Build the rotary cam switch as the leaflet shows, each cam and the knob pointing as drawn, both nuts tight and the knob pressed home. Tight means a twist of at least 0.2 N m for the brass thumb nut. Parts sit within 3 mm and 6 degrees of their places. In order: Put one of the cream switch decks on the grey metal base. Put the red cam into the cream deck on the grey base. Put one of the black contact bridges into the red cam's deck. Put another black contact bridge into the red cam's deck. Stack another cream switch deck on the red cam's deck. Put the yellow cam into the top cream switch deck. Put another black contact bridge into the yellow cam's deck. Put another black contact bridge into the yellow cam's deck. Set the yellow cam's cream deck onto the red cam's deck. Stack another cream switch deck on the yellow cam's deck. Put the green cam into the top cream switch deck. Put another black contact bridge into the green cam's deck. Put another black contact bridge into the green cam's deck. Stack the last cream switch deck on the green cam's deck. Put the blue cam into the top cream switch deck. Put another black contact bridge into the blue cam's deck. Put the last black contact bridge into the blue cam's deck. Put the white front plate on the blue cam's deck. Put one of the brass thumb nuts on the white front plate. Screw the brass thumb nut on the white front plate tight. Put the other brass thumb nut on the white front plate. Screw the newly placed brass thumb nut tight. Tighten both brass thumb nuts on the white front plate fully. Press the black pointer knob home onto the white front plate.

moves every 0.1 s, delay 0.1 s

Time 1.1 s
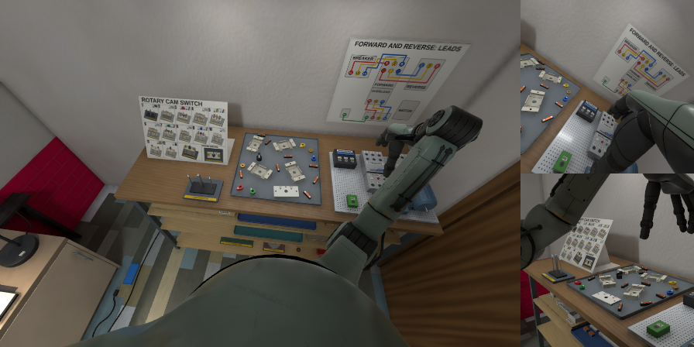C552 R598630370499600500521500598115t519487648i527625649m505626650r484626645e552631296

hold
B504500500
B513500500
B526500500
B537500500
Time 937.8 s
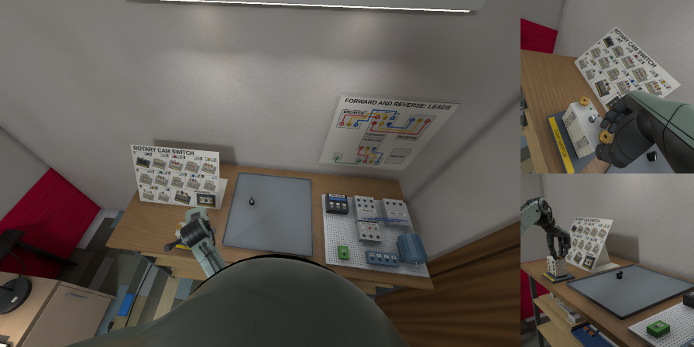C552 R432708340500600499462500592030t519532649i530581650m509581650r487549580e497664245

R501500500500482501500
R501500500500482500500
R501500500500482500500
R501500500499482500500
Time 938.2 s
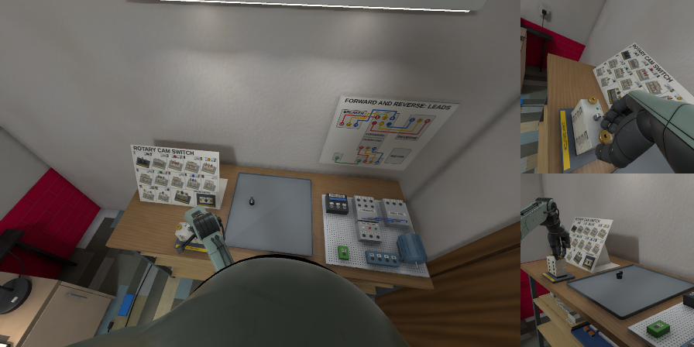C552 R432708340499600499438500578030t519532649i530581650m509581650r487549580e497664245

R500500500499482500500
R500500501500482500500
R501501501500482500500
R500500501500482500500
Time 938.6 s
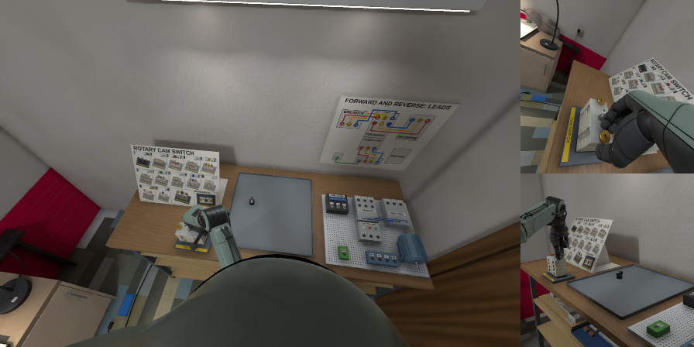C552 R432708340500600499418500558030t519532649i530581650m509581650r487549580e495664248

R500499501500482500500
R501500500499482500500
R501500500499482500500
R500500500499483500500
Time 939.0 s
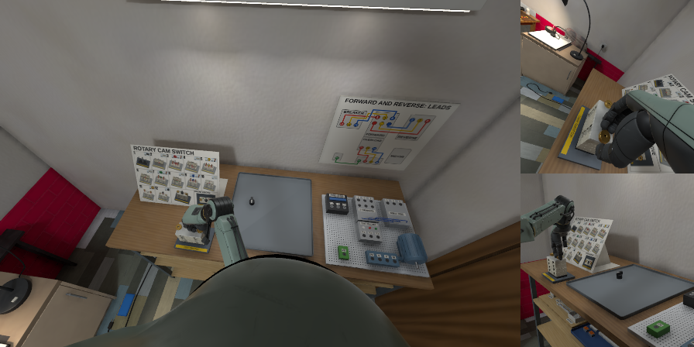C552 R432708340500600499404500529030t519532649i530581650m509581650r487549580e493663256

R500500501500483500500
R500500501500483500500
R501500500499483500500
R500500501499483500500
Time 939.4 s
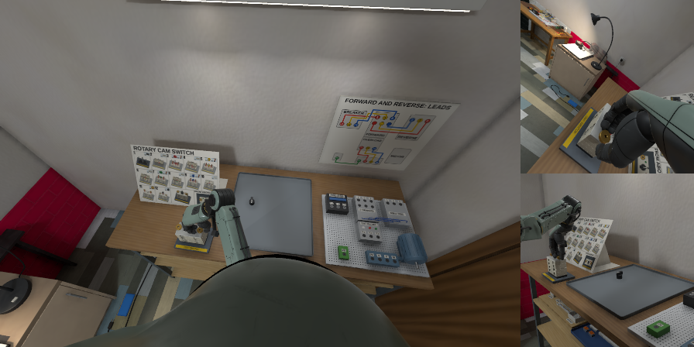C552 R432708340500600499400500506030t519532649i530581650m508581650r487549580e491663261

R500501501500484500500
R500500500500484500500
R500500499499484499500
R500501500499484499500
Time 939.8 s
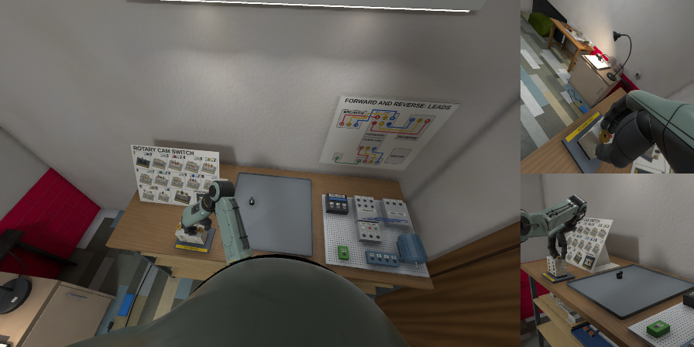C552 R432708340500600499402500481030t519532649i530581650m508581649r487549580e489661269

R500501501500485500500
R500500501500485500500
R500500500499485500500
R499500500500486500500
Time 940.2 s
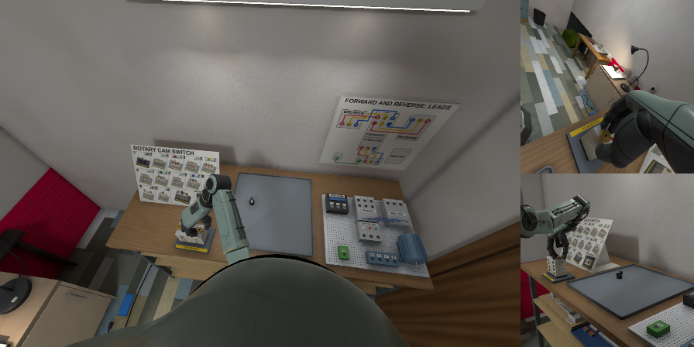C552 R432709340501600499409500458030t519532649i530581650m508581650r487549580e487659276

R500500500500487500500
R500500500500487500500
R500500500500487499500
R500500501500487499500
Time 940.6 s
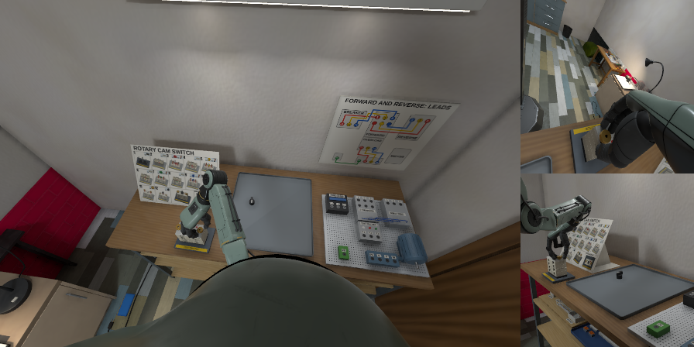C552 R432709340501600499420500440030t519532649i530581650m508581650r487549580e484656281

R500500500499488500500
R500500500499489500500
hold
R500500500500498500500
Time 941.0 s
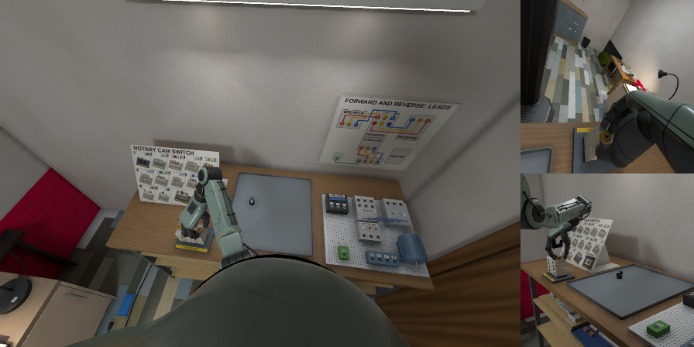C552 R432709340501600499432500427030t519532649i530581650m508581650r487549580e481654286

R500500500
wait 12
Rt500502500i500499500
Rt500506499i500497500m500498500r500500499
Rt501510498i500495499m499496499r500500496
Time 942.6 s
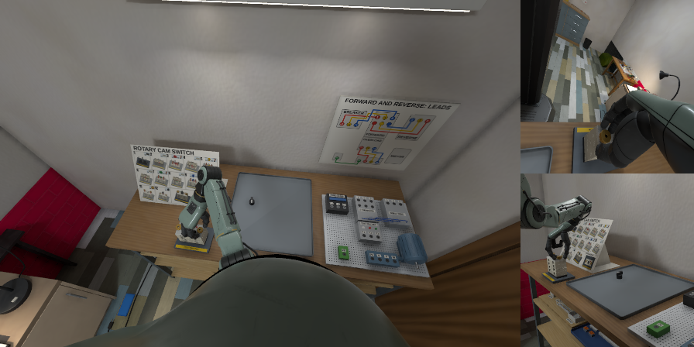C552 R432709340501600499432500426030t519532649i530580650m508581650r487549580e481654287

R500500500501500500500t501515496i499492498m499493498
Rt501513497i499493498m500493498r500500496
Rt501511497r500500497
Rt501511497i500494499r500500497
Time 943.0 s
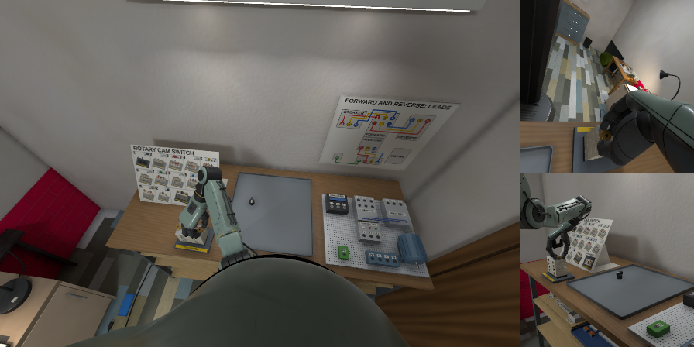C552 R432709340501600500432501426018t520539647i530576649m508576648r487549576e481654286

R500500499500501500500m500496499r500500497
R500500499500505500500t501512497r500501497
R500500499500509500500i499494499m499495499r500501497
R500500499500511500500t502513496i499494498r500501497
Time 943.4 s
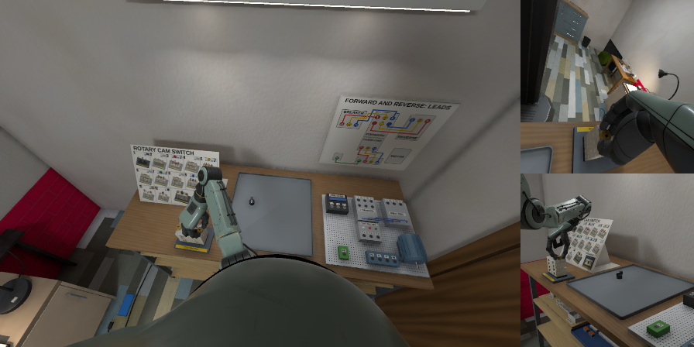C552 R432709340501600500430501429017t519539648i531575649m508575649r487549572e482654285

R500500499500512500500
R500500499500513500500r500501498
R500500499500513500500
R500500499500513500500
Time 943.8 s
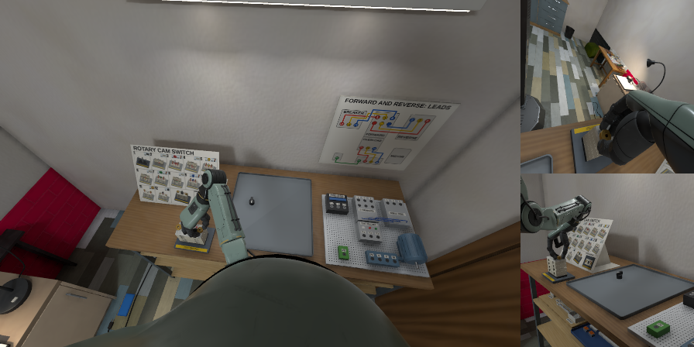C552 R432709340501600499418501443016t520539648i531574649m507575649r487550569e484656281

R500500499500514500500
R499500499500514501500
R499500499500514501500
R500500499500515500500
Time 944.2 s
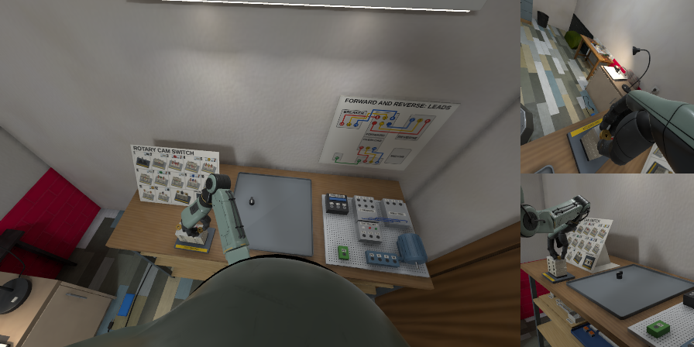C552 R432709340500600499407500464016t520539648i531574649m507575649r487551568e487659274

R499500499500515500500
R499500499501515500500
R499500499501516500500
R499500500500516500500
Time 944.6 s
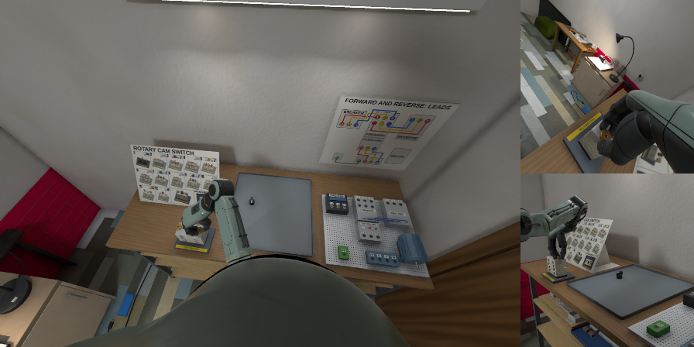C552 R432709340500600499401500486016t520539648i531574649m507575649r487551568e490661267

R499500500500516500500
R499500500500516500500
R499500500501516500500
R499500500501517500500
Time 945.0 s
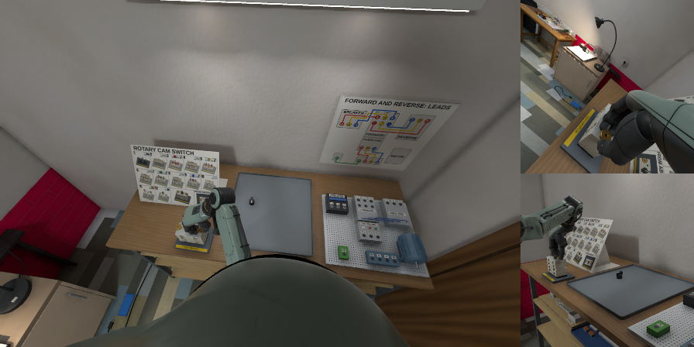C552 R432709340500600498400500508016t520539648i531574649m507575649r487551568e491662262

R499500500500517500500
R500500500500517500500
R500500500501517500500
R499500500501518500500
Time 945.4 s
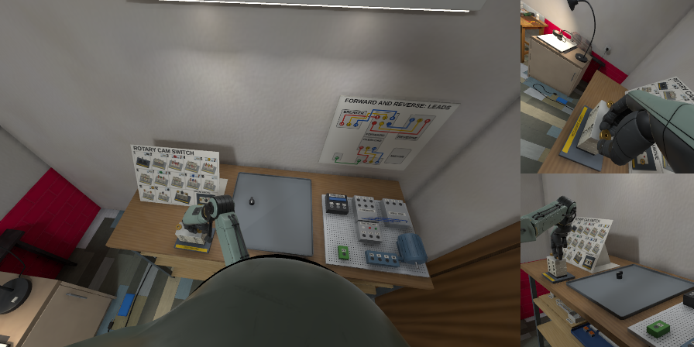C552 R432709340500600498406500534016t520539648i531574649m507575649r487551568e493664255

R499499500500518500500
R499499500500517500500
R499500500501517500500
R499500500501517500500
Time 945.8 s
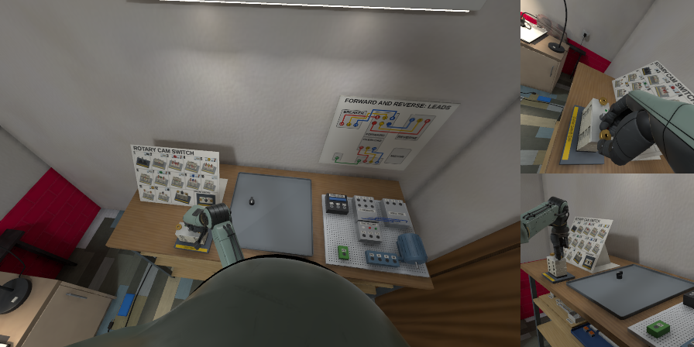C552 R432709340499600499420500560016t520540648i531574649m507575649r487551568e496664248

R499500500500518500500m500495498r500501499
R499500501500518500500
R499500501500518500500
R499500500500518500500
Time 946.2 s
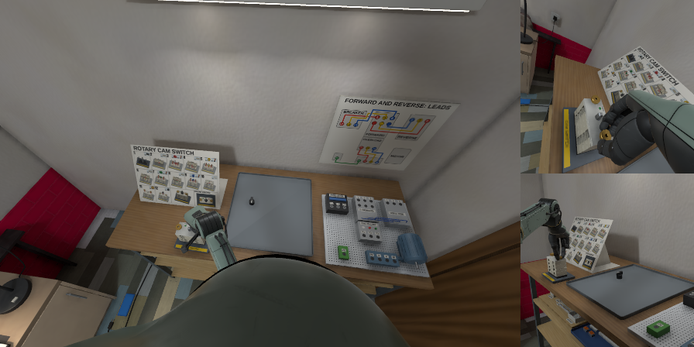C552 R432709340499600499437500578016t520540648i531574649m507575649r487552567e497664245

R499500500500517500500
R499500501500517499500
R499500501500518499500
R499500501501518500500
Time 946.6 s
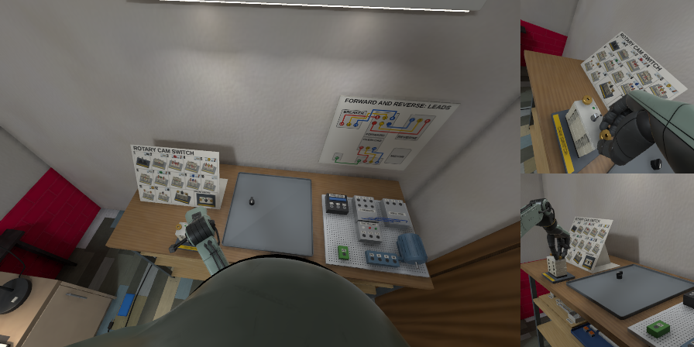C552 R432709340499600499460500592016t520539648i531574649m507574649r487552567e497664244

R499500501500517500500
R499500501500517499500
R499500501500517499500
R500500501500517500500
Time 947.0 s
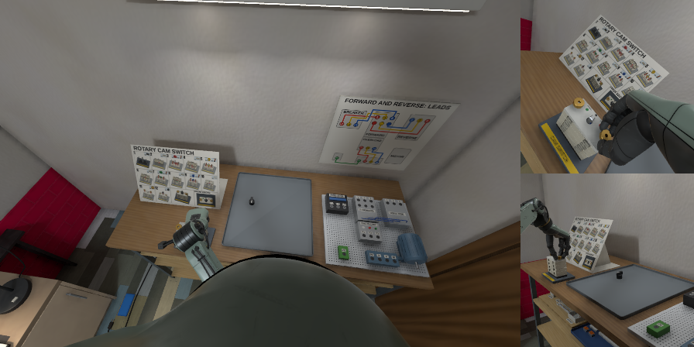C552 R432709340498600500486500599016t520539648i531574649m507574649r487552567e496664246

R500500501500517500500
R500500501499517499500
R499500501499517499500
R499500501499516499500
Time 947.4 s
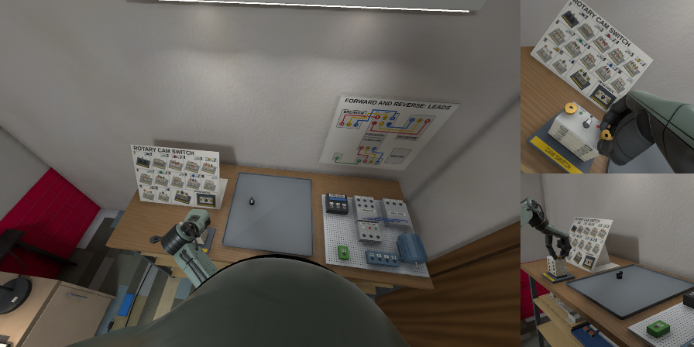C552 R432709340498600500513500599016t520539648i531574649m507574649r487552567e493664249

R500500501500516500500
R500500501500516500500
R500500501499516499500
R500500501499516499500
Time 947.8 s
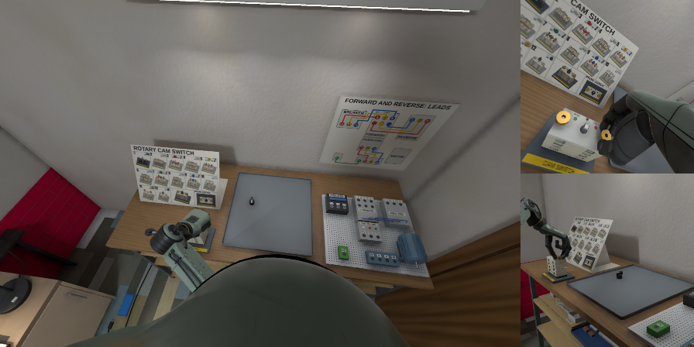C552 R432709340498600501537500593016t520539648i531574649m507575649r487552567e488664252

R500500501499515499500
R500500501499515500500
R500500501499515500500
R500500501499514499500t502513497i498495499m501494497
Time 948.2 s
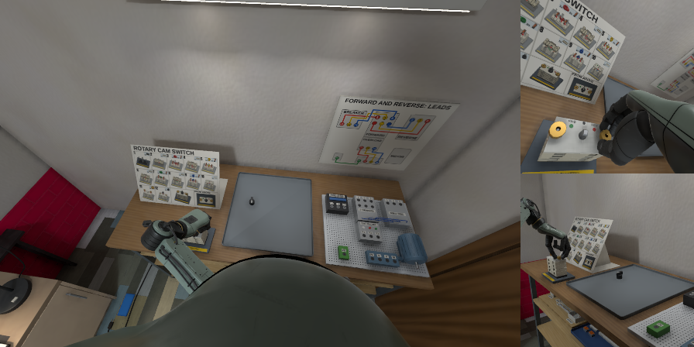C552 R432709340498600501558500582016t520540648i531574649m507575649r487552567e483662257

R500499501499513499500
R500500501500513500500
R500500501500513500500
R500500501499513500500
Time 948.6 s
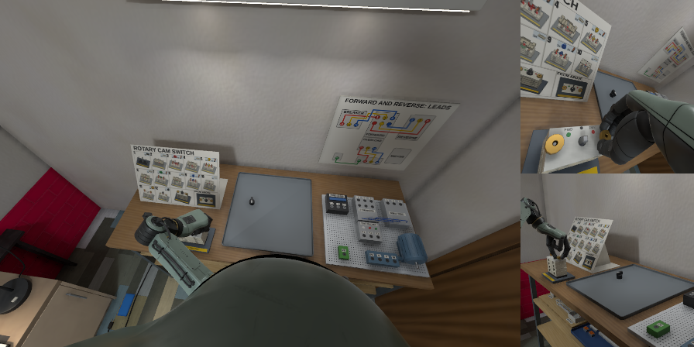C552 R432709340499600502574500568016t520539648i530574649m508575649r487552567e478661261

R500500501499513499500
R500500501499512499500
R500500501499510500500
R500500501499506500500
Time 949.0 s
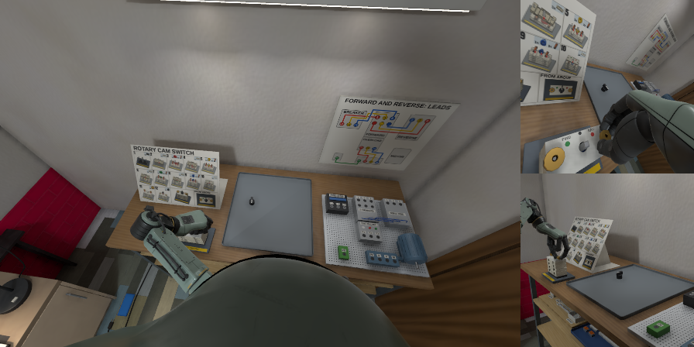C552 R432709340499600502585500552016t520540648i530574649m508575649r487552567e473659265

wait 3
Rt502510497i499496499m500495498
Rt501503499i500499499m500498499
Rt500499500i500501500m500501500
hold
Rt500499500i500501500m500501500
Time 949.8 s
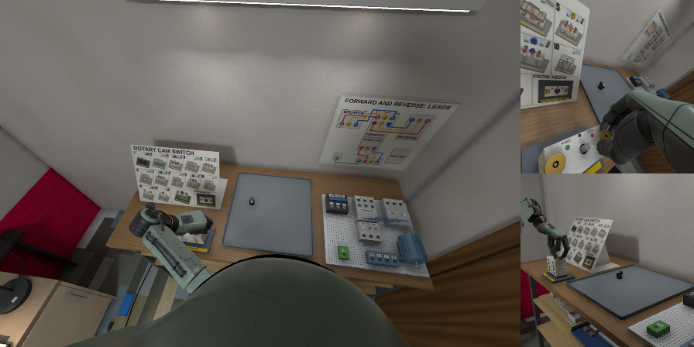C552 R432709340499600502588500548018t519539648i530575649m508576649r487552567e472659266

Ri500501500m500501500
Rt500497500i500503500m500503500
Rt500496500i500504500m500504500
Ri500503500
Rt500497500m500501500r500498504
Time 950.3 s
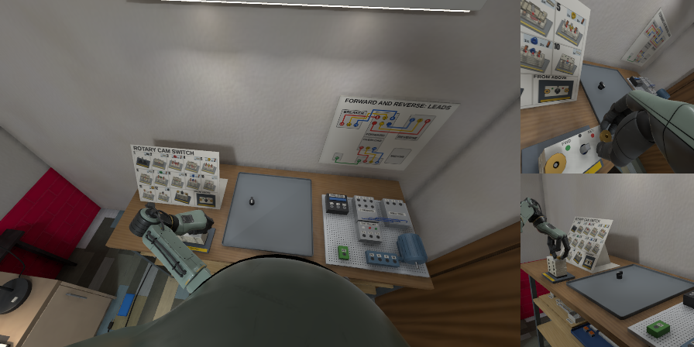C552 R432709340499600501588500548026t519535648i530579649m508580649r487552567e472659266

Ri500501500r500498506
Rr500499508
Rr500499507
Rm500500501r500499506
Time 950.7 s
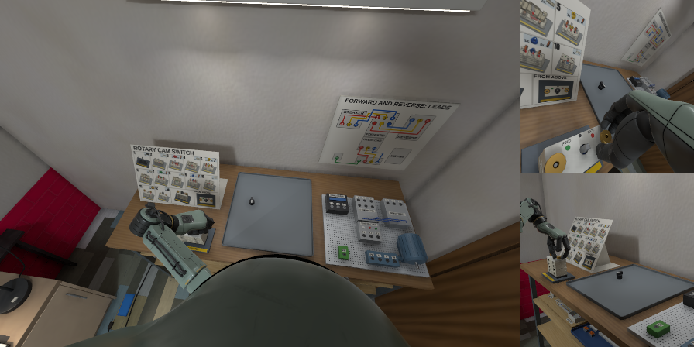C552 R432709340499600501588500548029t519533648i530580649m508581649r487550575e472659266

Rr500499504
Rt501499500
R501500500500496500500
R501500500500490500500
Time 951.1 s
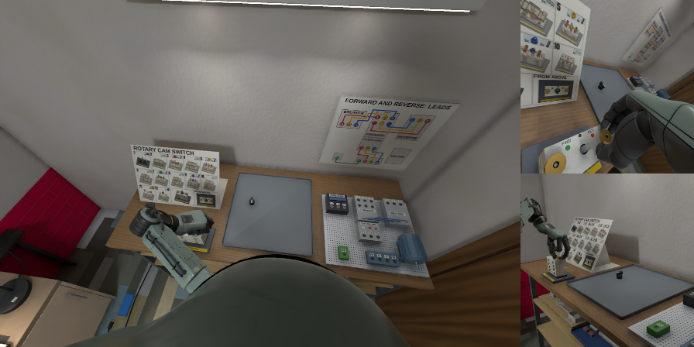C552 R432709340499600501587500548029t519532648i530580649m508581650r487549579e472659266

R501500499500488500500
R501500499500488500500
R500499499500487500500
R500500500500486500500i500501501
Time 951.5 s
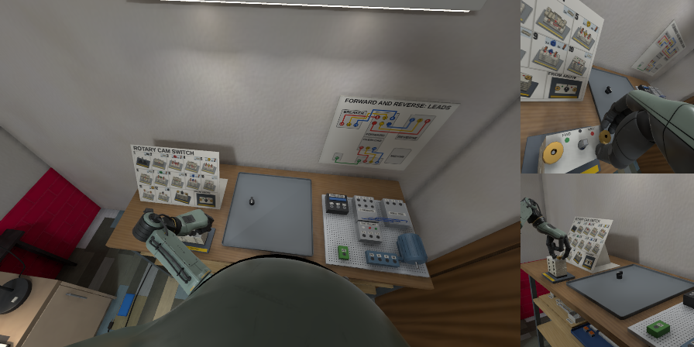C552 R432709340499600501577500564030t520532648i530580649m508581650r487549579e475660263

R500500500500486500500
R501499500501486501500
R501499499501486501500
R500500499500485500500
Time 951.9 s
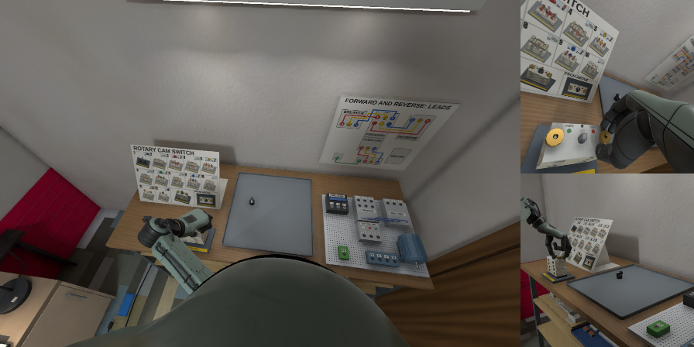C552 R433708340499600501559500581030t520532648i530581650m508581650r487549579e482662257

R500500500500485500500
R501500500500484500500
R500499500500484500500
R500499499501484501500
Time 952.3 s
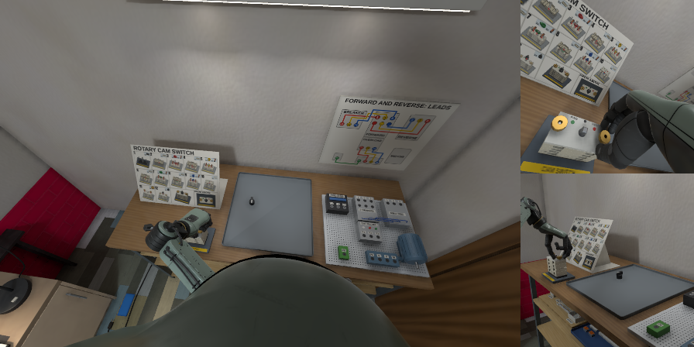C552 R433708340499600500540500591030t520532648i530581650m508581650r487549579e486663254

R501499499501484501500
R501500499500484500500
R500500500500483500500r500500501
R501501500500483500500
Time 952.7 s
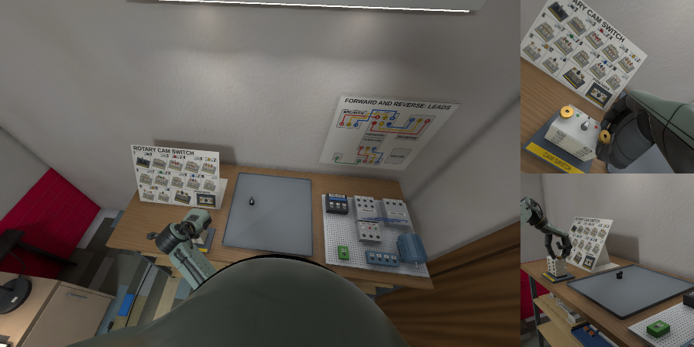C552 R432708340499600500513500599030t520532648i530581650m508581650r487549579e492664249

R501500500500483501500
R501500500500483501500
R500499500501482500500
R500500500500482500500
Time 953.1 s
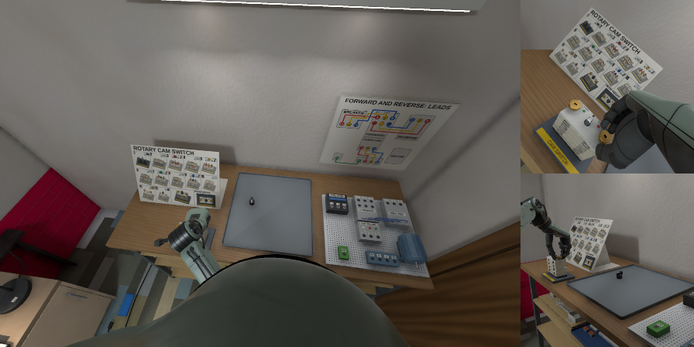C552 R432708340499600500485500599030t520532648i530581650m508581650r487549580e496664246

R500500500500482501500
R501500500500482501500
R501500500500482500500
R501500500500482500500
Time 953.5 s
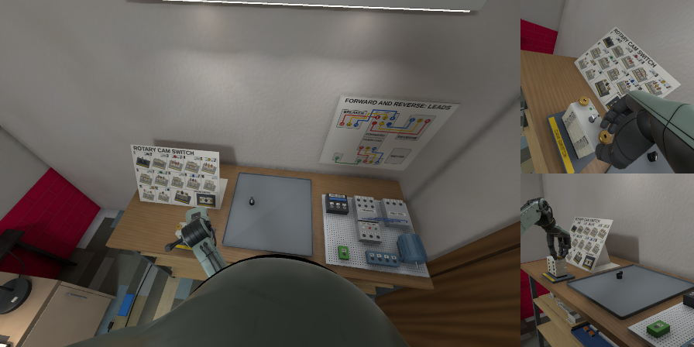C552 R432708340499600499462500592030t520532648i530581650m508581650r487549580e497664244

R501500500500482500500
R500500500500482500500
R500500500500482500500
R501500500500482500500
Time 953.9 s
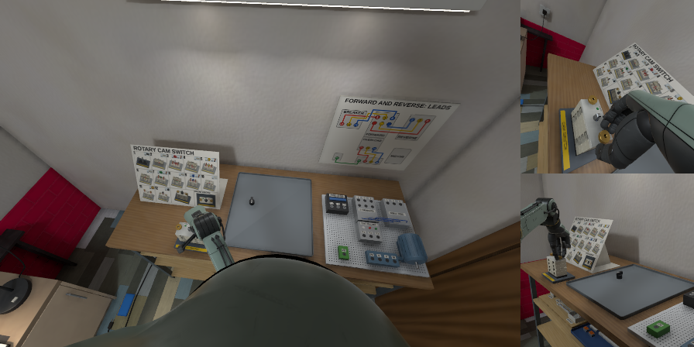C552 R432708340500600499437500578030t520532648i530581650m508581650r487549580e497664245

R501500500500482500500
R500500501500482500500
R500500500499482500500
R500500500499482500500
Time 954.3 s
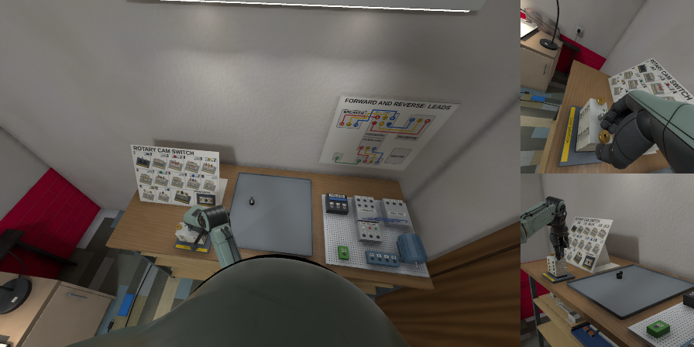C552 R432708340500600499418500558030t520532648i530581650m508581650r487549580e495664248

R501500501500482500500
R501500500500482500500
R501500501499482500500
R501501501499483500500
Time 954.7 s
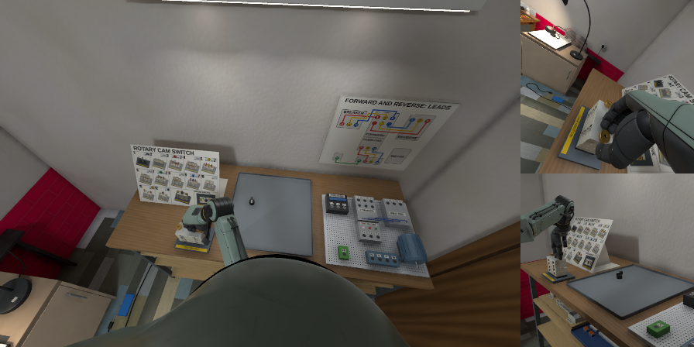C552 R432708340500600499405500532030t520532648i530581650m508581650r487549580e494664254

R500500501500483500500
R500500500500483500500
R500500500499483500500
R500500501499484500500
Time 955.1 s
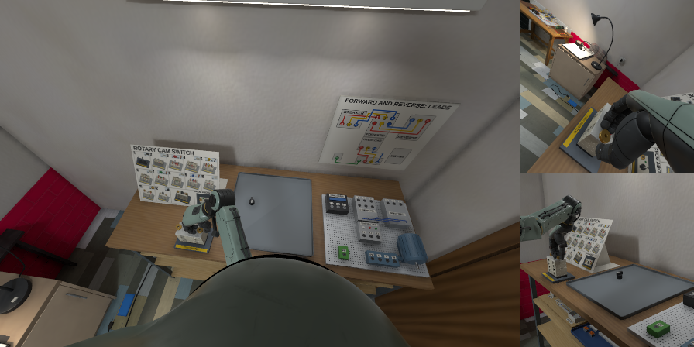C552 R432708340500600499400500506030t520532648i530581650m508580650r487549580e492663261

R500500500499484500500
R500501500500484500500
R499501500500484500500
R499501500499484499500m500502500
